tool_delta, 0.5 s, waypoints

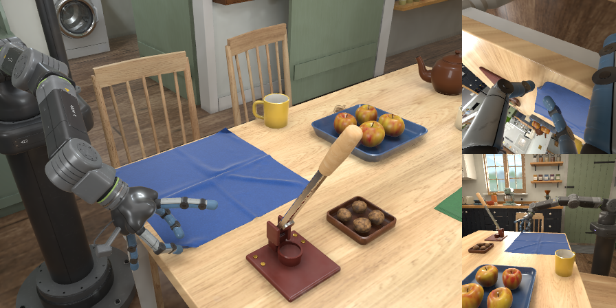R -131 574 626, 65 76 3, -4 0 100, 26, tips 0 -21 146, 115 0 129, 0 21 147, -114 0 129. Camera 603, -2 51 86, 100 4 0

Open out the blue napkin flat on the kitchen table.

R509500511500500500499t500500500i500500500r500500500
